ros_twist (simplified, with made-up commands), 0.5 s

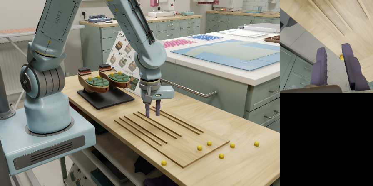R 324 -235 878, -1 0 -100, 87 -49 -1, 22. Base. Camera -160 -842 1258, 55 75 -37, 80 -59 -1

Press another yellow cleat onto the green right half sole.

twist: {linear: {x: -0.075, y: -0.191, z: -0.108}, angular: {x: 0.00, y: 0.00, z: 0.00}}
gripper: {position: 0.022}
cmd_vel: {linear: {x: 0.000, y: 0.000}, angular: {z: 0.000}}
